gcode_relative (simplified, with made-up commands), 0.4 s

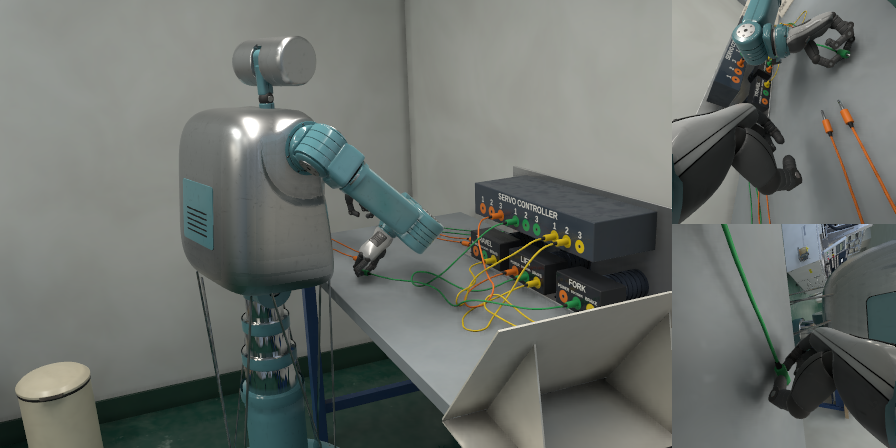R 302 -22 11, -12 49 -86, -97 -25 0, 3, tips 18 33 106, 18 59 108, 7 44 67. L 449 161 111, 24 8 -97, -30 95 0, 13, tips 18 -27 106, 17 -66 108, 7 -44 74. Base. Camera -723 -1485 653, 52 81 -26, 83 -56 -7

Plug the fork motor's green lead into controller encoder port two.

T1 G91 G1 X-0.2 Y0.0 Z7.8 A-0.1 B0.4 C0.0 S0.0
T1 M100 (middle) 0.0 0.5 -1.0
T2 G91 G1 X0.0 Y0.0 Z0.0 A0.0 B0.0 C0.0 S12.1
